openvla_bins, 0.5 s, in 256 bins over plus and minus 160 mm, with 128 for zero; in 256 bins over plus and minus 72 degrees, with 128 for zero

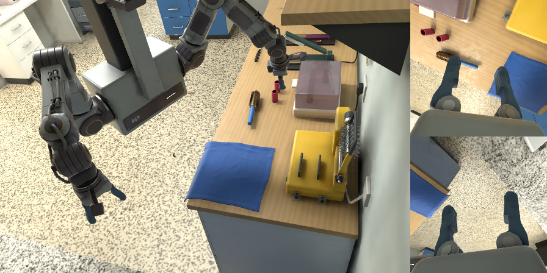R -243 173 788, 18 71 68, -73 57 -39, 72. L 300 -221 1236, 32 49 81, -20 87 -45, 52. Base. Camera 1044, -18 -71 -68

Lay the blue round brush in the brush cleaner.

128 128 128 128 128 128 255 110 120 207 104 92 97 184 128 128 128
